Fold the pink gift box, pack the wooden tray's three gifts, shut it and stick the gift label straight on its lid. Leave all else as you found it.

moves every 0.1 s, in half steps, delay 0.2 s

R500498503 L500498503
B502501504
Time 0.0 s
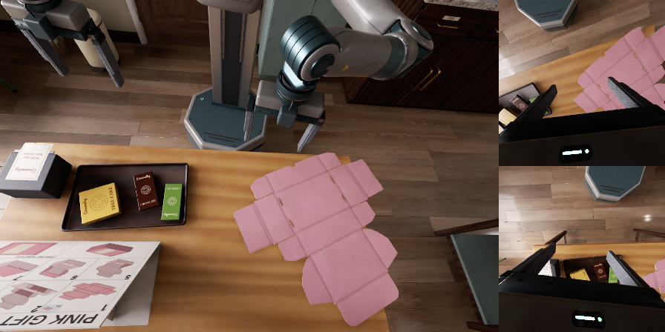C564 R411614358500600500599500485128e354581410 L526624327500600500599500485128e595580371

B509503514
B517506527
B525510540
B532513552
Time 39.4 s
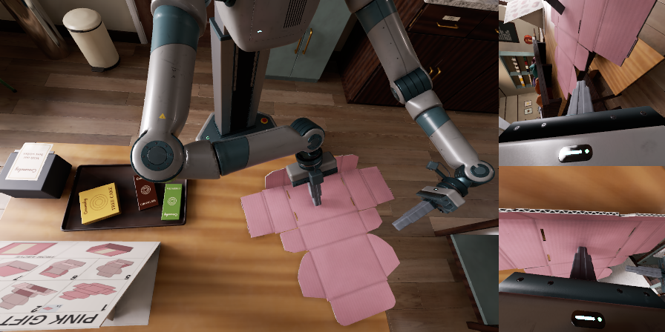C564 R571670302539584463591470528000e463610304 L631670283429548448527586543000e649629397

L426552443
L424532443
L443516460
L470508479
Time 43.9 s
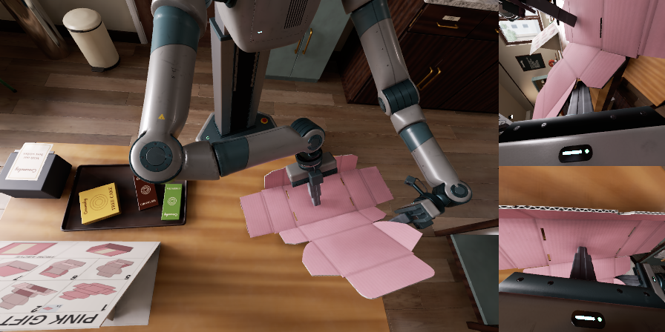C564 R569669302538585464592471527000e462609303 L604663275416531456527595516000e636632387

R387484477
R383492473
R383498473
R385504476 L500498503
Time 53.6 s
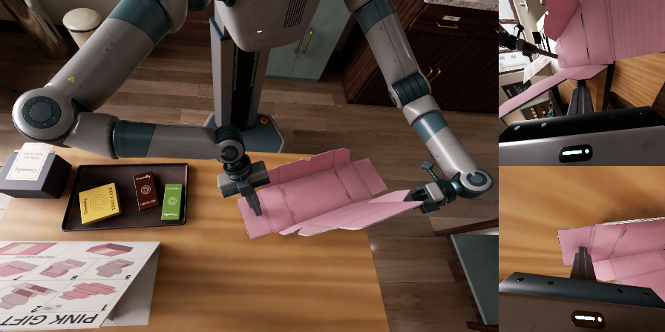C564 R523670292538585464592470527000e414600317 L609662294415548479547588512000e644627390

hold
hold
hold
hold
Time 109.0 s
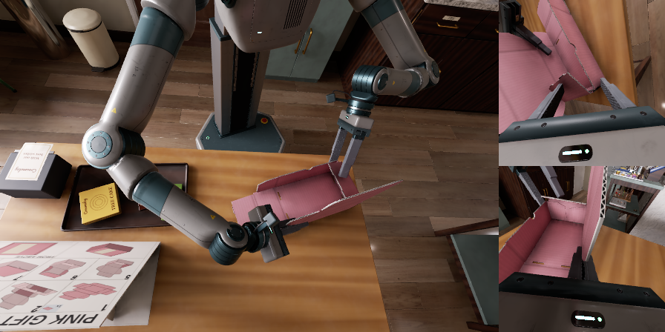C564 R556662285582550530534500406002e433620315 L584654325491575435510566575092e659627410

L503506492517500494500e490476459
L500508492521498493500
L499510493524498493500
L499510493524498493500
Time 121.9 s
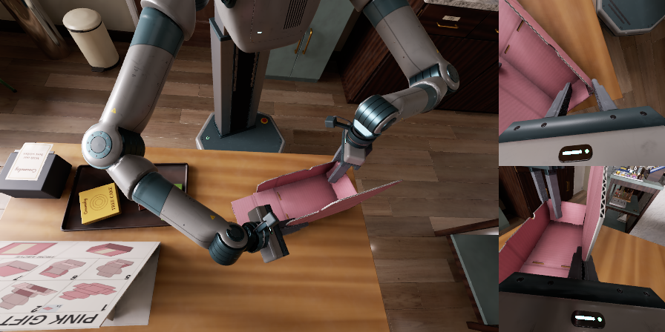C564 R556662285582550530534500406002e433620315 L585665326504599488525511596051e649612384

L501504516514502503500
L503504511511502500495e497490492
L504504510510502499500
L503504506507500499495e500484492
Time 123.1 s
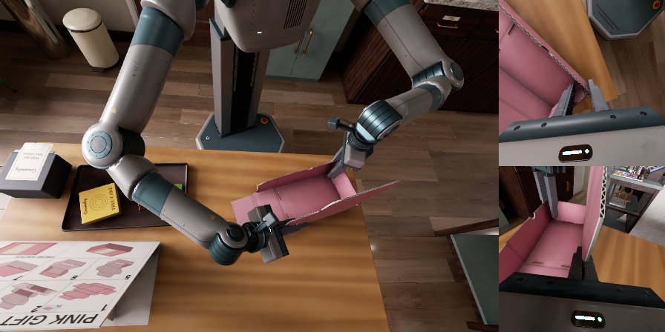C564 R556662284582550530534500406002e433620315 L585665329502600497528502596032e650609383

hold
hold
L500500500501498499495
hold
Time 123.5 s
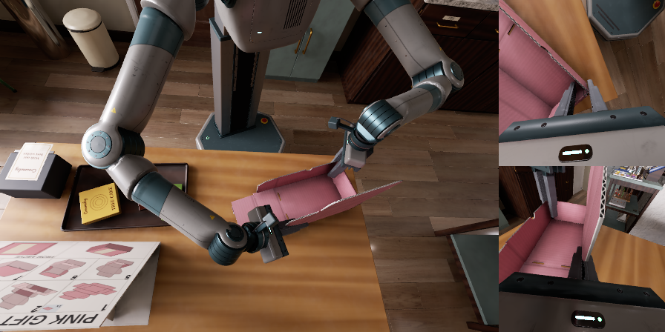C564 R556662284582550529534500406002e433620315 L585665329502600497528502596029e650609384

hold
hold
L500500500501498499495
hold
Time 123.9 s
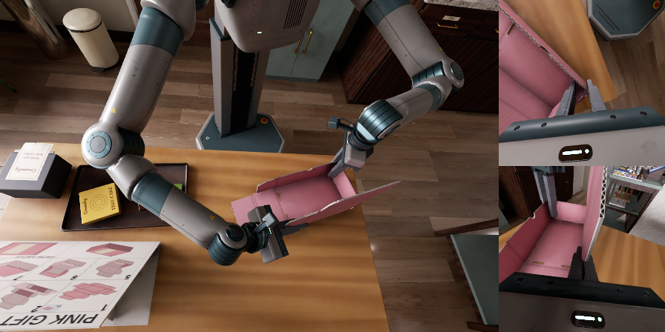C564 R556662284582550529534500406002e433620315 L585665329502600497528502596027e650609384

hold
hold
L500500500503498497495
hold
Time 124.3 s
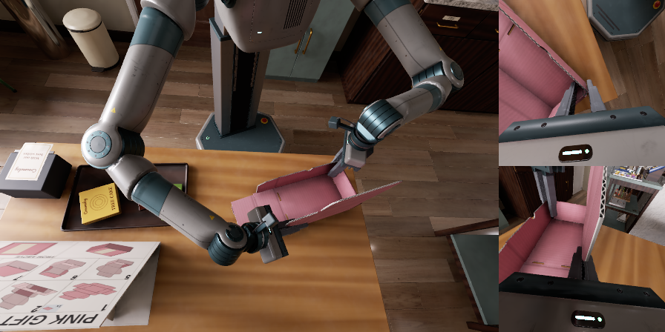C564 R556662284582550529534500406002e433620315 L585665329502600497528503596026e650609384

hold
hold
hold
hold
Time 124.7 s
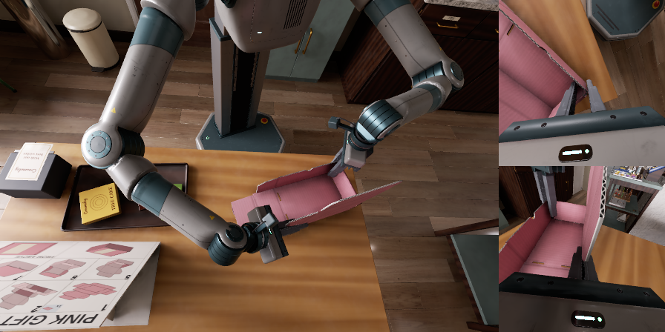C564 R556662284582550529534499406002e433620315 L585665330502600497528502596026e650609384

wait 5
L501500499
hold
hold
hold
hold
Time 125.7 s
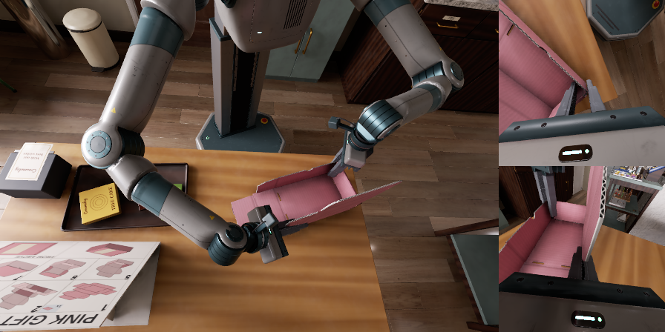C564 R556662284582550529534499406002e433620315 L585665329502600497528502596025e650609384

hold
hold
hold
hold
hold
hold
L500500500501498499505
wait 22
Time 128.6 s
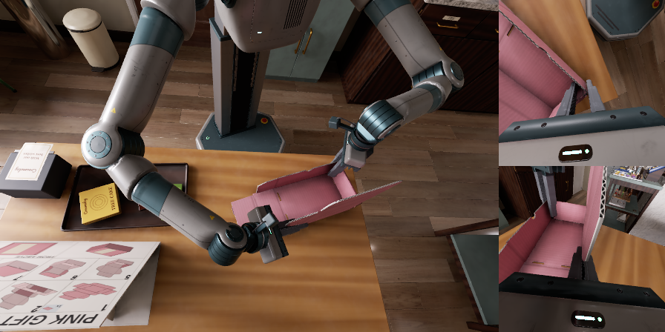C564 R556662284582550529534499406002e433620315 L585665329502600497529502596025e650609384

hold
hold
hold
hold
L501500499501496499505
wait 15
L500500500
hold
hold
hold
L500500500500498497505
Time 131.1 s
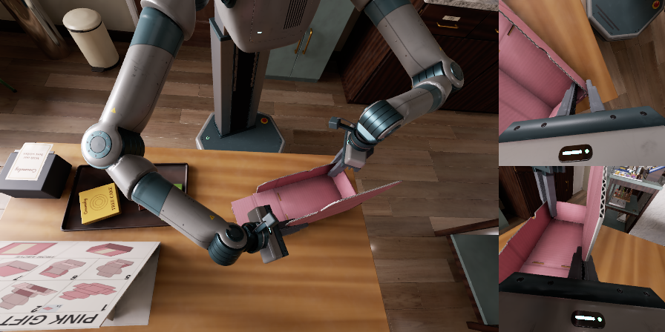C564 R556662284582550529534499406002e433620315 L585665329501600497528502596024e650609384

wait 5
L500500500501496499500
hold
hold
hold
L501504499503496497500
L503506500
L503510500501496496500
L503512500
L503516500
L503518500
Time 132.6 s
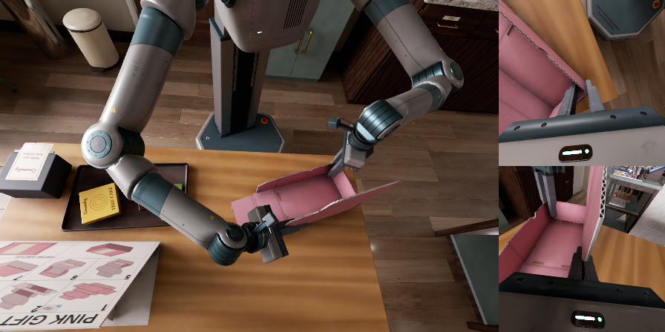C564 R556662284582550529534499406002e433620315 L585665329502600497528502596023e650609384

L501520499
L501524499
L501524499503498497500
hold
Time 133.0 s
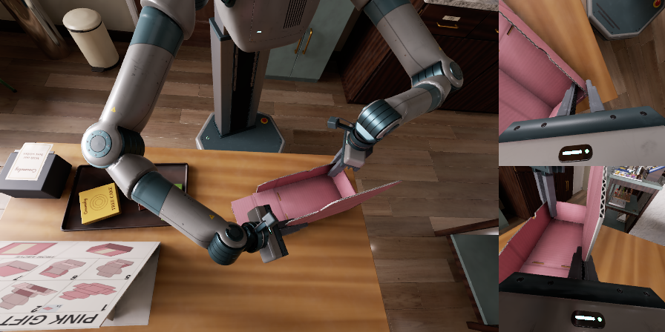C564 R556662284582550529534499406002e433620315 L585666329502600497528503596023e650609384

L504520499503498497505
L504516499
L504514499500498500505
hold
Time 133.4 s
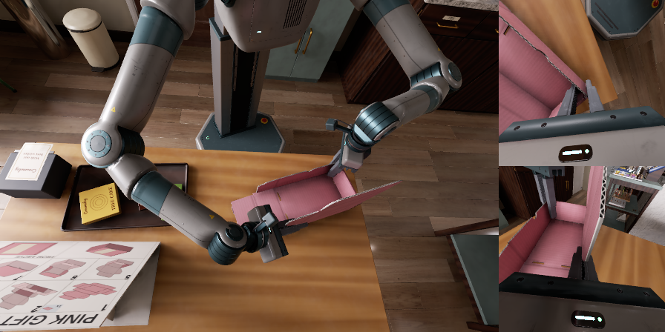C564 R556662284582550529534499406002e433620315 L585667330504600498528501596021e649610383

hold
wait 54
L501508501500504500515
L500500503500512500504
L500494506500522500500
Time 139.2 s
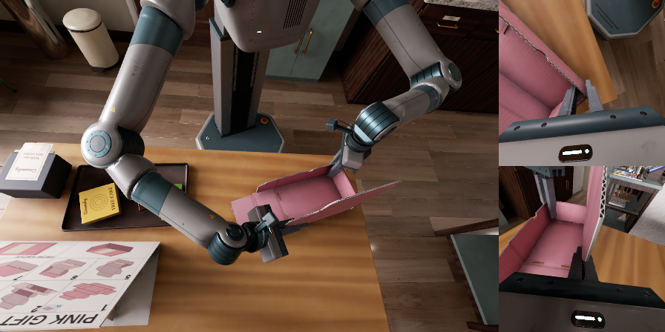C564 R556662284582550529534499406002e433620315 L585667330503600498528501596021e649610383

L497482508500532500500
L497480506500540500500
L499480504500544503500
L500482500500546503500
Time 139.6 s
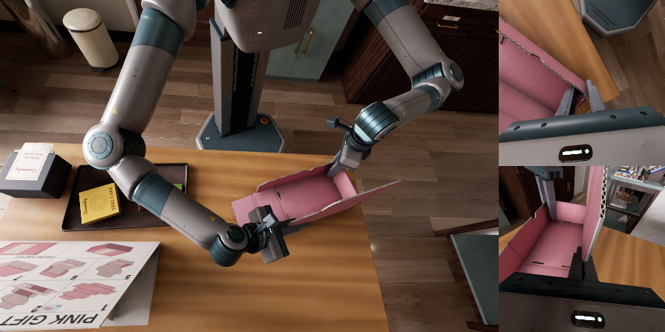C564 R556661285582549531535500406002e433620315 L585667330503600498541501591026e649609383

L501482499500548503500
L506484494499546501500
L508486489499544501500
L510488482499538499500
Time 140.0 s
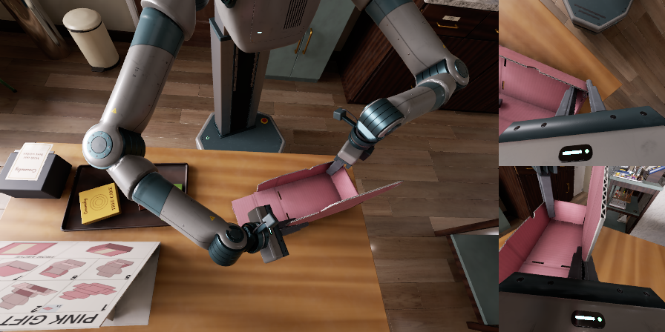C564 R556661284582549530534501406002e433620315 L585664330501600498564501577026e651606383

L510490473499534499500
L510490467499530499500
L510490467497524500500
L506492475497516500500
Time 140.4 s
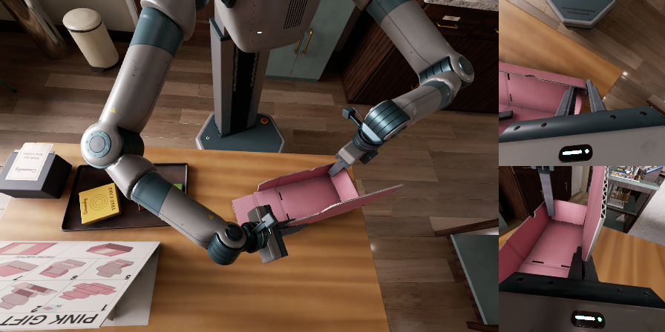C564 R556661284583549528532500405003e432620315 L587663328501600499579500561026e651604383

L501492484496508501500
L499494490
hold
hold
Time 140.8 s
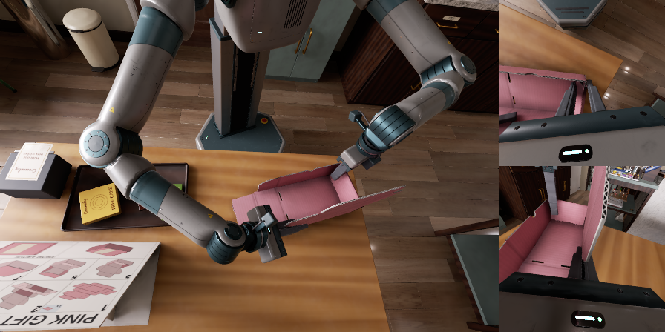C564 R556662284582549528532500405003e432620315 L588662324501600499584500554026e651602381

hold
hold
L500498500500502500493
L503498497501514501500
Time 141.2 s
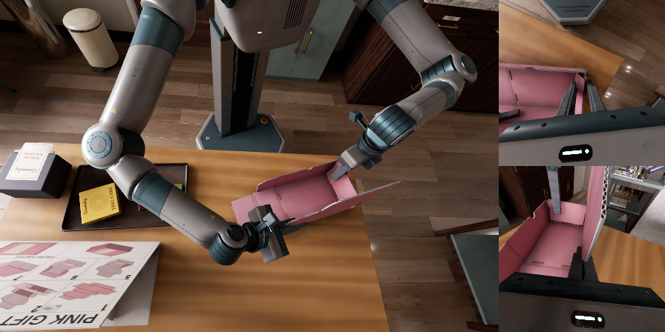C564 R556662285581550530534500406002e433620315 L588662324501600497585501553026e651602381

L504498493503526500493e499486493
L507498493504530501500
L507496493506528500494
L504496496503518500500
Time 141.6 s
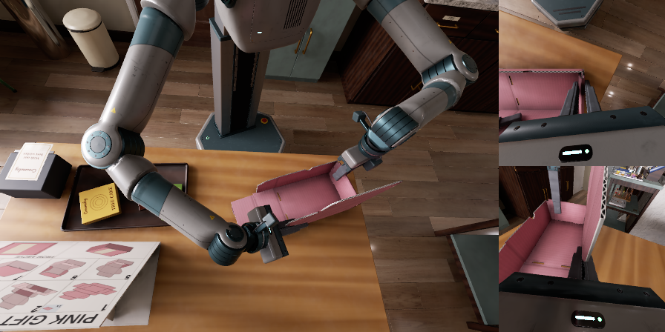C564 R556662284582550529534500406002e433620315 L589662323501600499589500545015e651601381

L500498497501508499496
hold
hold
L500498497499498499497
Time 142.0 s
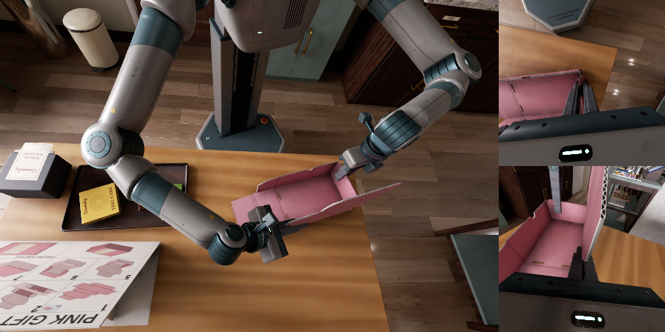C564 R556662284582550529533500406002e432620315 L590662323500600501594499535009e651600380

hold
L500498497499498499497
hold
hold
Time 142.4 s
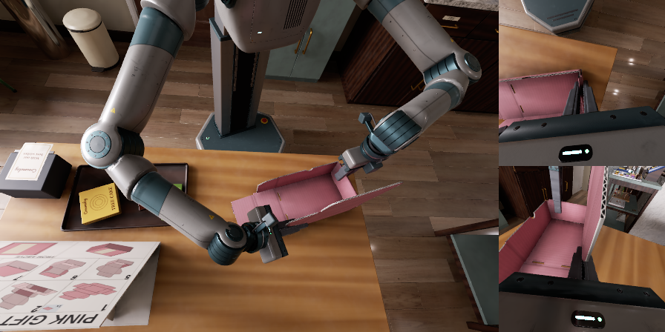C564 R556662284582550529534499406002e432620315 L590662323501600502594499535008e651599380

hold
L499500501
L499504504
L500508506
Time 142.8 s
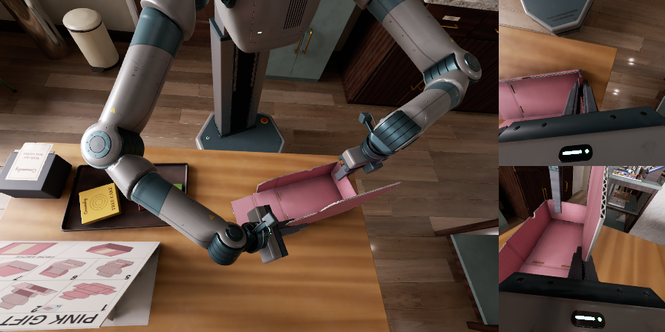C564 R556662284582550529534499406002e432620315 L589662323500600502594499534008e651599380

L500512506
L500516506
L500520506
L500524506
L500528506
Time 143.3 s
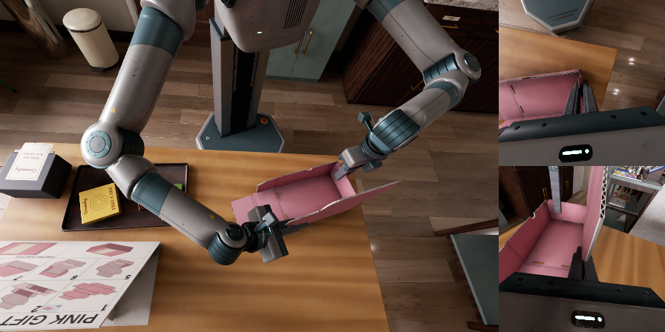C564 R556662284582550529534499406002e433620315 L589662323500600501594499534008e651600381

L500530506
L500532506
hold
hold
hold
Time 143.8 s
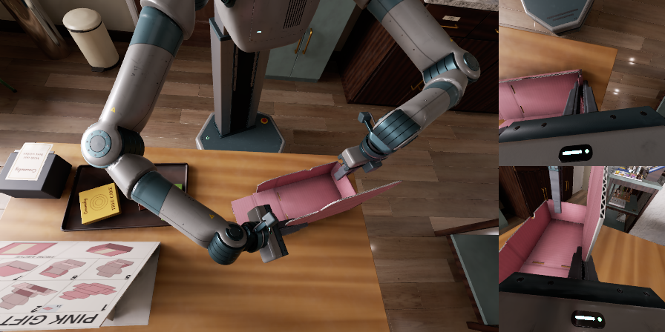C564 R556662284582550529534499406002e433620315 L589663323500600501594499534008e651600381

L500532506
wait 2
L500536506
L500538506
L500540506
L499544507
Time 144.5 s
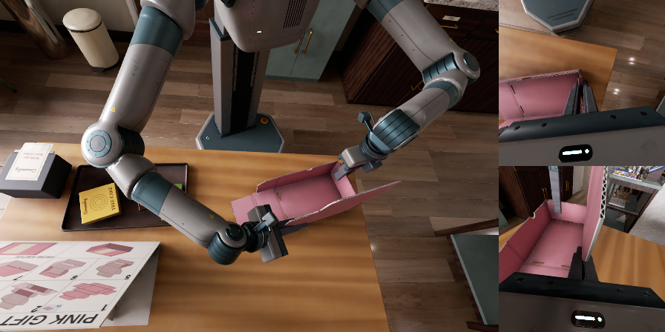C564 R556662284582550529534499406002e433620315 L589663323500600501594499534008e651600381

L499546507
L499546507503498500504
hold
hold
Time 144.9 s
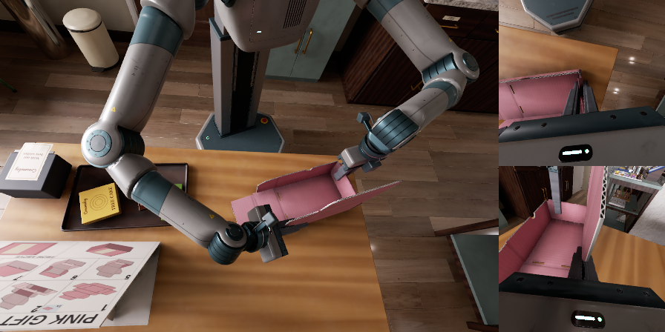C564 R556662284582550529534499406002e433620315 L589663323501600500594500534009e651601381

hold
hold
hold
L500530508503498494492
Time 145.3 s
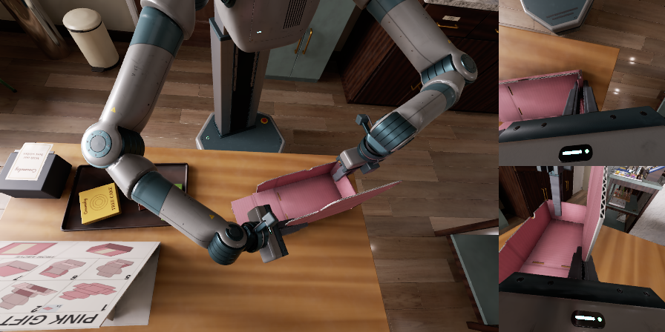C564 R556662284582550529534499406002e433620315 L589665323500600500594500534009e651602381

L501528507506498489500
L503528508506498483500
L503530508508496480500
L503532508508496480500
L503534508
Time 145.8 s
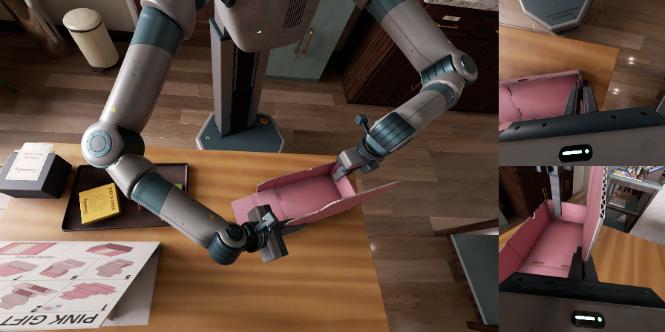C564 R556662284582550529534499406002e433620315 L589665323501600501594499534008e650601381

L501536507
L501538507
L500542508
L500544508
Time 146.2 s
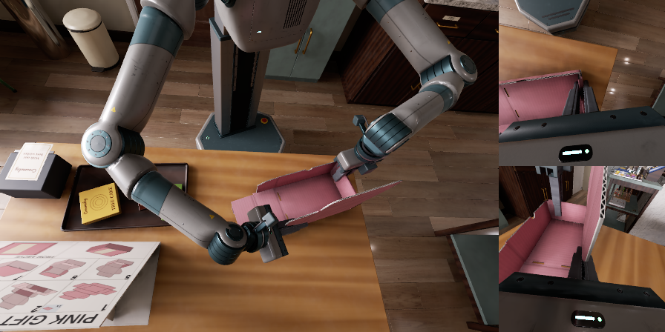C564 R556662284582550529534499406002e433620315 L590665323505600502594495534010e649601379

L500546508
L500548508
L501550507
L501552507
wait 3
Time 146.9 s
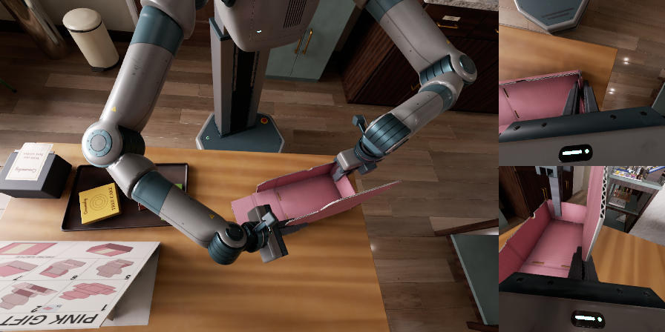C564 R556662284582550529534499406002e433620315 L590665323506600502594494534011e648601379

L500550508
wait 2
L500540508504498493500
L499530510504498496500
L500520511503496500500
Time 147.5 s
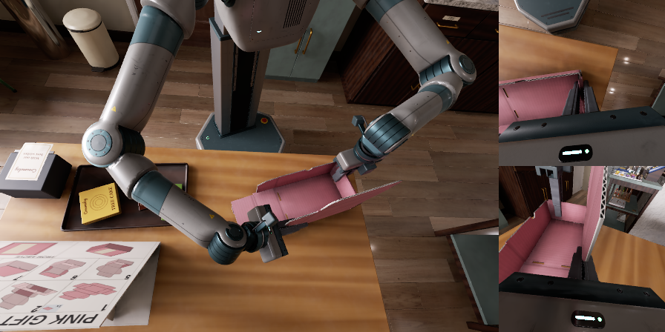C564 R556662284582550529534499406002e433620315 L590666323506600502594494534010e648601379

L499512513501496501500
L499510513
hold
hold
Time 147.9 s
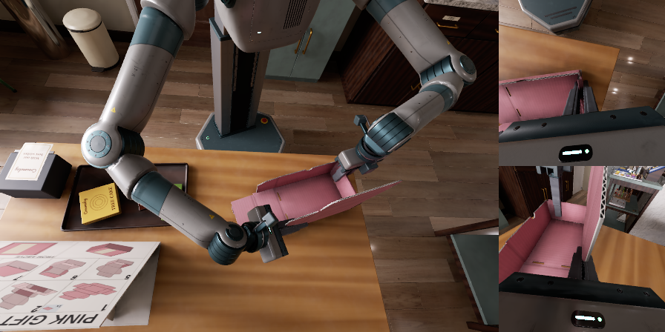C564 R556662284582550529534499406002e433620315 L589666323501600500594499535008e650602381

hold
hold
hold
R477498494501500501530
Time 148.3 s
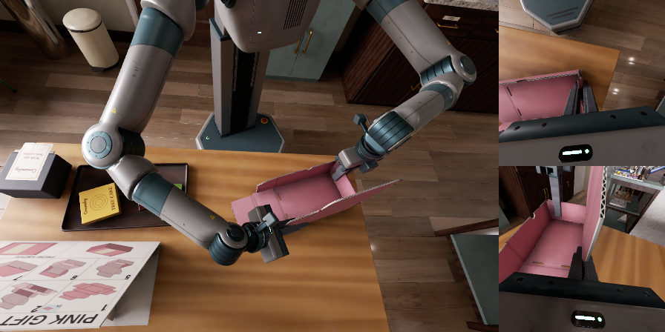C564 R556662285581550530535499406002e433620315 L589666324501600500594499535008e651602381

R455500486500502503500
R435500477
R431500476500502500500
R429498477
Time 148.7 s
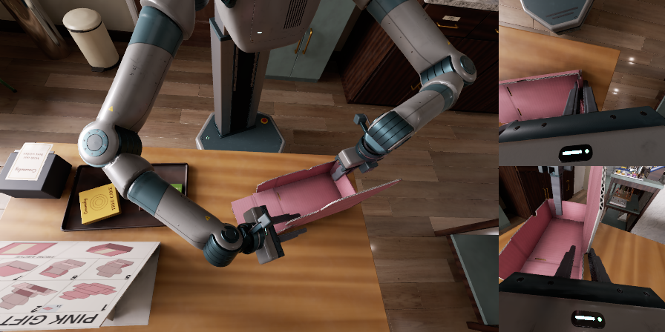C564 R552662283581550530534500406032e431619315 L589666324501600500594499535008e651602381

R432498483
R449492500
R469486517
R482490530 L503510506
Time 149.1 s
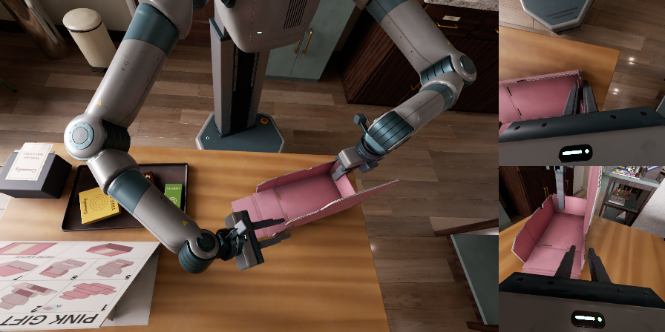C564 R540662280582550529534500406032e424618318 L589666324501600500594499535008e651602382

R484502535
R490510541
R496510544
R506506545
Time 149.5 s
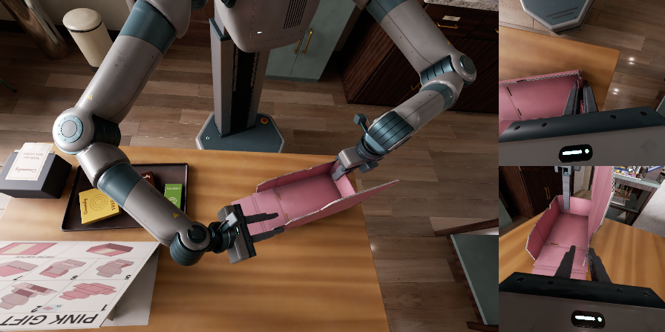C564 R536661284582550529533500406033e419616320 L589666324501600500594499535008e651602381

R514504545
R521500541
R528498540
R533498538500500500500
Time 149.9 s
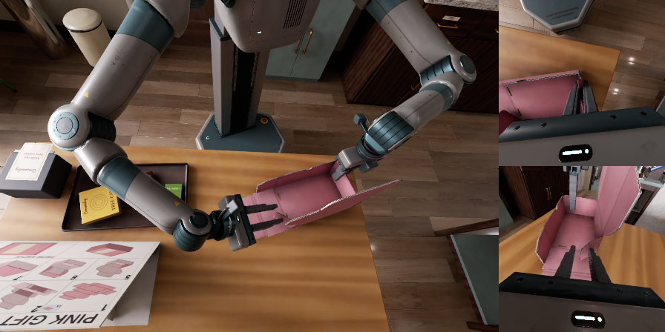C564 R537662291582550529533500406033e415617323 L589666324501600500594499535008e651602382

R535498535
R538500527
R538498518
R537498508
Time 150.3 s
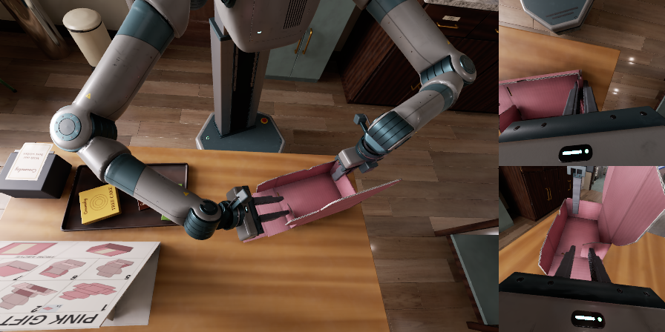C564 R542662297582550529533500406033e416618323 L589666324501600500594499535008e651602381

R534498503
R524498499e523500486
hold
hold
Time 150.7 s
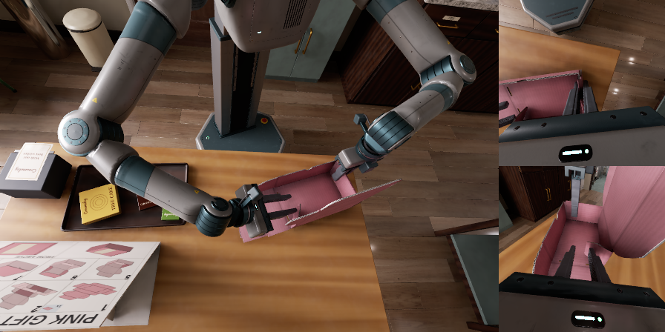C564 R548662298582550529533500406032e419619321 L589666324501600500594499535008e651602381

hold
hold
R506490500
R510476499
R504454501
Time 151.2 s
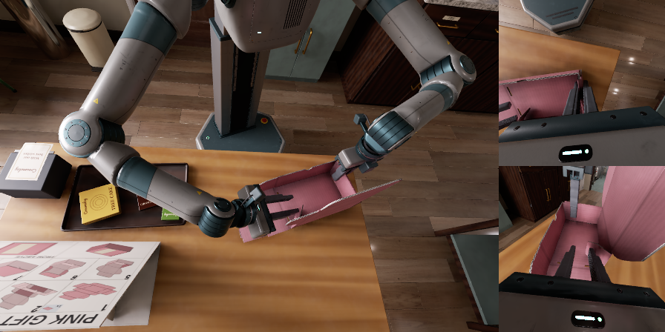C564 R549662298582550529533500406032e421618320 L589666324501600500594499535008e651602381

R497436508499502501500
R494430528499504501500
R497436545499506504500
R500458542500506503500
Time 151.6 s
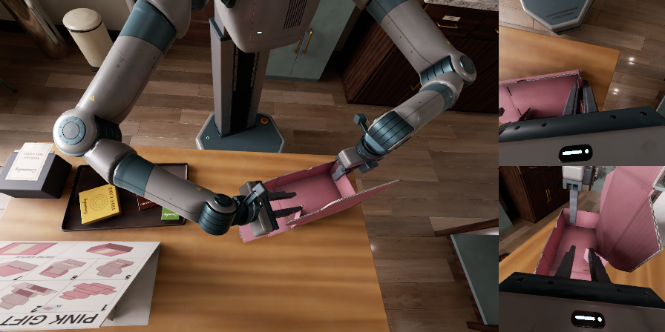C564 R549654298582551528533500406032e420616319 L589666324501600500594499535008e651602381

hold
hold
hold
hold
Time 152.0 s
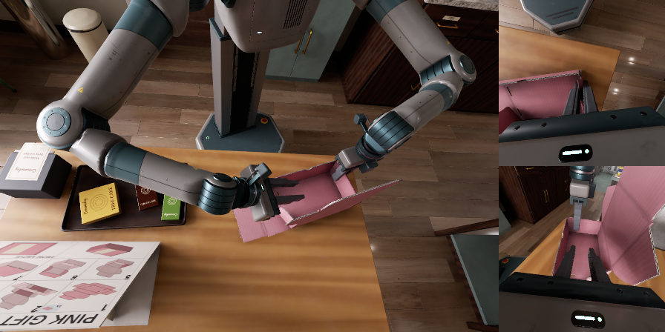C564 R549648304582552525530500405032e416610319 L589666324501600500594499535008e651602381

hold
hold
R501500501
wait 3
R510496530499502501468
R520492559499504504500
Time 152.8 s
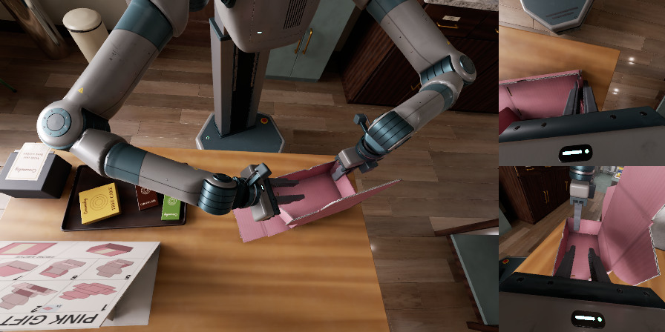C564 R549648304582552526530500405032e416610319 L589666324501600500594499535008e651602381

R530492583497504506500
R535494589497506506500
R538502592499506504500
R542508593499506504500
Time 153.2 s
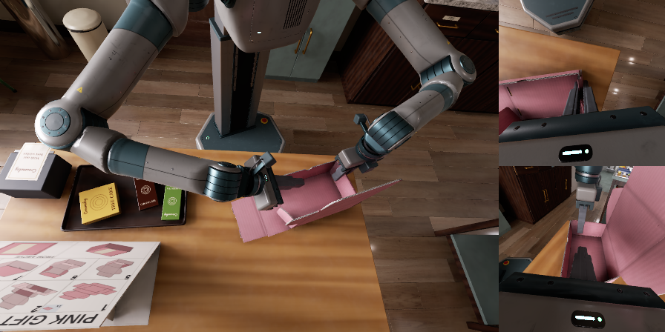C564 R552647311581553524528500404000e415609319 L589666324501600500594499535008e651602381

R544516583500506503500
R545526571
R548546548
R547560530e549548499
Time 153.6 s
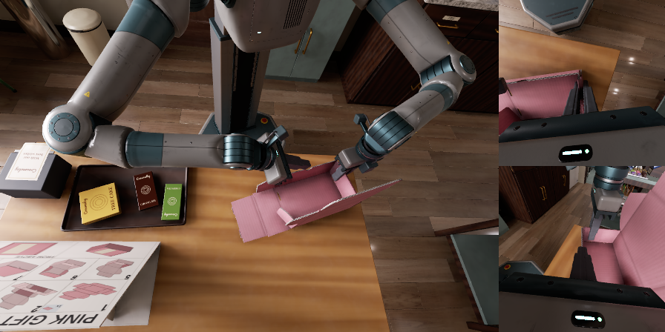C564 R559649326580556520525500403000e420611317 L589666324501600500594499535008e651602381

R535550516
hold
hold
hold
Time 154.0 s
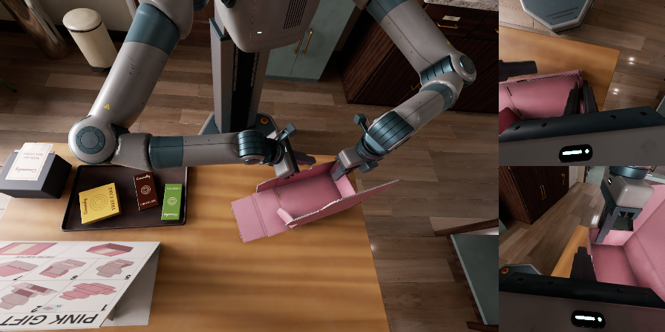C564 R566657333581556520524500403000e427619317 L589666324501600500594499535008e651602381

hold
R503500497 L503510506503498497505
R506500492 L503512506
R507498487
R507498487
